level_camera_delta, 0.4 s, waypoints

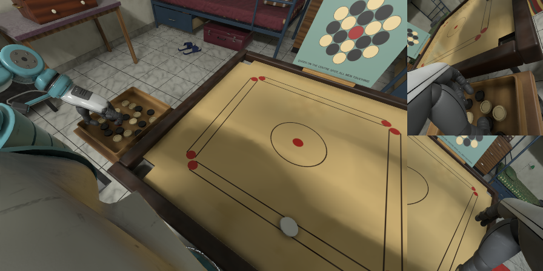R 398 272 50, 0 100 0, 67 0 74, 96, tips 15 -12 123, 21 106 124, 4 106 125. L -302 404 336, 0 100 0, -100 0 -3, 30, tips 16 -16 110, 16 -78 111, 6 -44 73. Camera 1142, 0 81 59, 100 0 0

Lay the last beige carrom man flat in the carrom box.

R500500500 L470430530499474500537t501526514i499474514m500500501
